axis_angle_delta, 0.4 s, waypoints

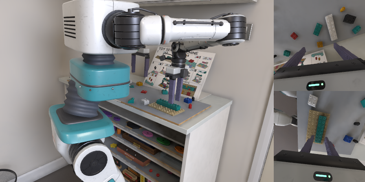R 401 -70 62, 0 0 -100, 96 28 0, 48. L 459 361 99, 0 0 -100, -10 100 0, 128. Base. Camera -243 -771 395, 50 81 -30, 86 -51 5

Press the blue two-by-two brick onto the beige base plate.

right position: 3.1 0.9 1.2; rotation: 0.00 0.00 1.00 15.0
left position: 0.0 0.0 0.0
